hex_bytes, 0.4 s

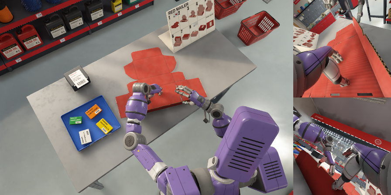R 267 1111 546, -71 58 41, -50 -82 29, 96, tips 15 -10 122, 21 106 124, 4 106 125, -13 107 122. L 119 1218 594, 0 100 0, -82 0 -57, 67, tips 13 -6 124, 21 -88 125, 4 -88 125, -12 -90 122. Base. Camera 1235, 5 90 43, 100 -6 0

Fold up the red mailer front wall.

7A083D8478008008000008008008008008008008008008008008008008008008008008008004AC800800800800800800800800800800800800800800800
